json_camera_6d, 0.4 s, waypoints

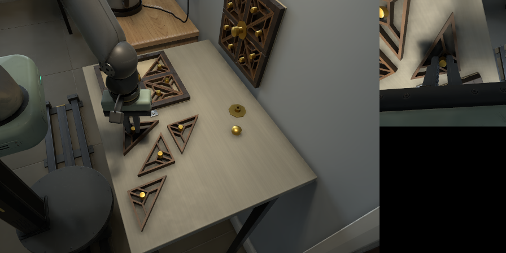R -152 3 696, -4 62 79, -100 2 -6, 12. Camera 1403, 4 -62 -79
{"arm": {"position": [-0.152, 0.003, 0.696], "rotation": [0.051, 0.787, -0.615, -0.998, 0.016, -0.063], "gripper": 0.012}}

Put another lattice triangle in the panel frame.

{"arm": {"position": [-0.156, -0.023, 0.679], "rotation": [0.077, 0.785, -0.615, -0.997, 0.042, -0.071], "gripper": 0.000}}
